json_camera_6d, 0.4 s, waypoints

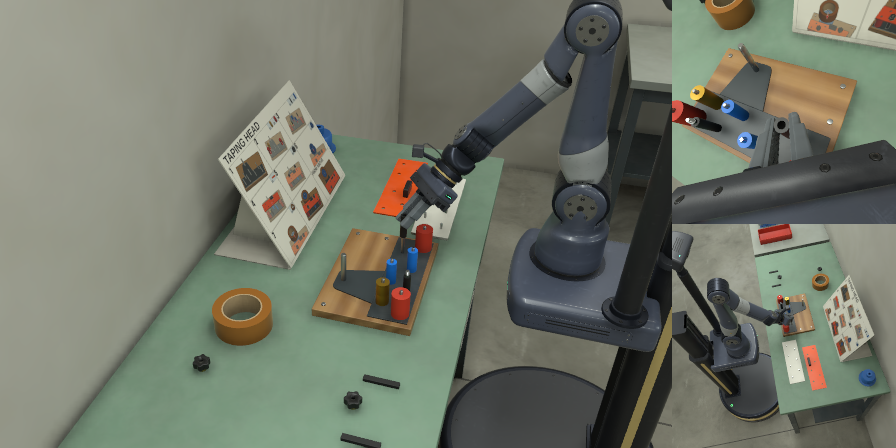R 151 -9 1533, -63 73 25, -33 -54 77, 15. Base. Camera 997, -1 -81 -58
{"arm": {"position": [0.151, -0.009, 1.533], "rotation": [-0.701, -0.408, -0.585, -0.328, -0.544, 0.773], "gripper": 0.015}, "base": [0.000, 0.000, 0.000]}

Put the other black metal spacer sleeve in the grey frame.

{"arm": {"position": [0.152, 0.026, 1.558], "rotation": [-0.707, -0.401, -0.583, -0.328, -0.545, 0.772], "gripper": 0.000}, "base": [0.000, 0.000, 0.000]}
